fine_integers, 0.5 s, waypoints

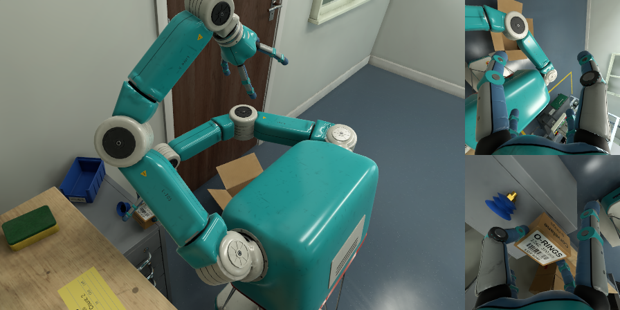R 469 195 680, 8 37 -92, -100 4 -7, 61, tips 0 -36 123, 82 0 120, 0 38 123, -85 0 117. L 270 -25 1195, -8 -67 -74, 52 -66 54, 126, tips 0 73 123, 73 0 123, 0 -73 123, -73 0 123. Camera -133 567 1545, 45 -60 -66, -76 -65 7
46915,19544,67998,-19565,20022,3020,6081,0,-3633,12252,8162,0,11965,0,3788,12269,-8544,0,11723,27029,-2499,119462,23524,6265,-3425,12610,0,7273,12311,7281,0,12308,0,-7280,12308,-7279,0,12309

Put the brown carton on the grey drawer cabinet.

46937,19568,66132,-19537,20019,3001,4627,0,-1453,11566,8455,0,11749,0,777,11262,-8592,0,11710,27030,-2501,119459,23522,6263,-3426,12610,0,7274,12311,7281,0,12308,0,-7281,12308,-7280,0,12308
